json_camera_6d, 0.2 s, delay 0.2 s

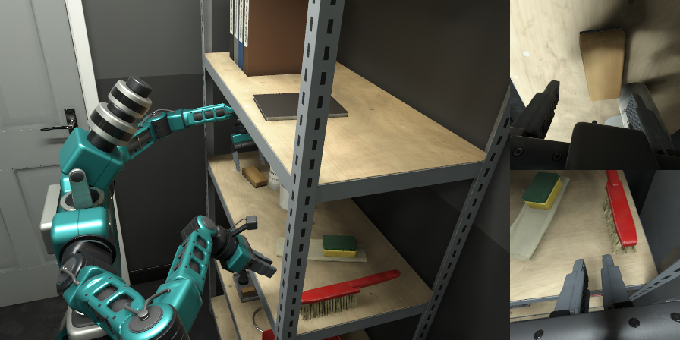R 31 236 968, 73 48 49, 30 43 -85, 20. L -17 -20 1470, 18 95 25, 97 -22 13, 84. Camera 813, 4 -86 -52
{"right": {"position": [0.031, 0.236, 0.968], "rotation": [0.619, -0.768, -0.165, 0.301, 0.426, -0.853], "gripper": 0.020}, "left": {"position": [-0.017, -0.020, 1.470], "rotation": [-0.184, -0.216, 0.959, 0.966, -0.223, 0.135], "gripper": 0.084}}

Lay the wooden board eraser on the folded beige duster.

{"right": {"position": [0.031, 0.237, 0.968], "rotation": [0.619, -0.768, -0.165, 0.301, 0.426, -0.853], "gripper": 0.020}, "left": {"position": [-0.005, -0.028, 1.486], "rotation": [-0.416, -0.194, 0.889, 0.904, -0.195, 0.380], "gripper": 0.084}}
